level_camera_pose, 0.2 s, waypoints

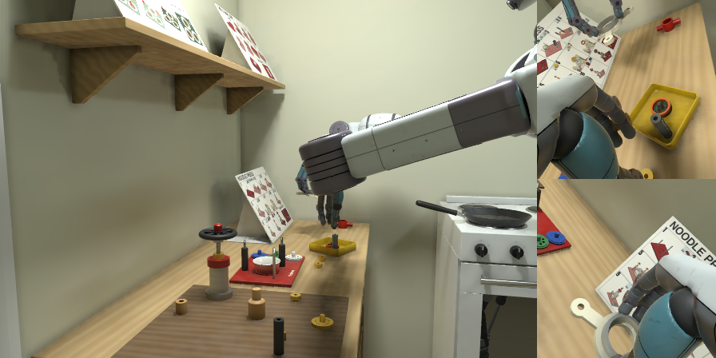R 185 252 1766, 0 100 0, -98 0 -19, 54, tips 22 19 153, 33 91 154, 9 95 154. L 204 316 1453, 0 100 1, 28 1 -96, 40, tips 21 -28 153, 34 -88 155, 9 -88 155. Base. Camera 457, 0 12 99, 100 1 0
R546563691500600500402500481054t500500500i500500500m500500500 L551579613500600501528501404040t500500500i500500500m500500500 B500500500

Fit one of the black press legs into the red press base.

R546563691500600500402500481039t501518498i499492499m500490497 L546577602501600499533499405040i499501500
